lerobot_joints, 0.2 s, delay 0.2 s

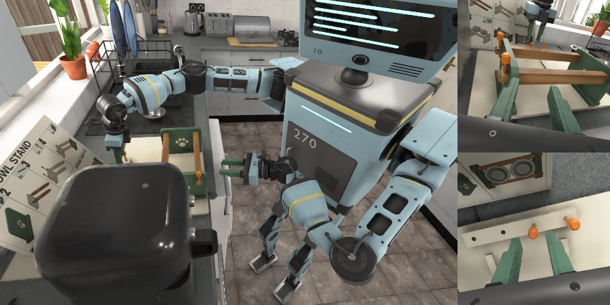R joints 105 43 -104 50 -85 79 36, 606 -471 98, 9 -7 -99, -50 -87 1, 33. L joints 72 10 -97 122 -17 -64 -100, 346 -173 134, 63 -75 -17, -76 -64 1, 40. Torso joints 502. Base. Camera 724 281 708, -50 -57 -65, -78 62 5
{"right_j1.pos": 105.5, "right_j2.pos": 43.3, "right_j3.pos": -103.7, "right_j4.pos": 50.0, "right_j5.pos": -85.0, "right_j6.pos": 78.8, "right_j7.pos": 36.3, "right_grip.pos": 30, "left_j1.pos": 72.4, "left_j2.pos": 9.6, "left_j3.pos": -97.1, "left_j4.pos": 121.6, "left_j5.pos": -16.8, "left_j6.pos": -64.0, "left_j7.pos": -100.3, "left_grip.pos": 36, "t1.pos": 502.1, "forward.pos": 0.0, "left.pos": 0.0, "turn_left.pos": 0.0}

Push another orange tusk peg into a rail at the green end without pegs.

{"right_j1.pos": 102.6, "right_j2.pos": 42.7, "right_j3.pos": -103.4, "right_j4.pos": 48.5, "right_j5.pos": -84.9, "right_j6.pos": 76.1, "right_j7.pos": 35.6, "right_grip.pos": 30, "left_j1.pos": 72.4, "left_j2.pos": 9.6, "left_j3.pos": -97.1, "left_j4.pos": 121.6, "left_j5.pos": -16.8, "left_j6.pos": -64.0, "left_j7.pos": -100.3, "left_grip.pos": 36, "t1.pos": 502.0, "forward.pos": 0.0, "left.pos": 0.0, "turn_left.pos": 0.0}
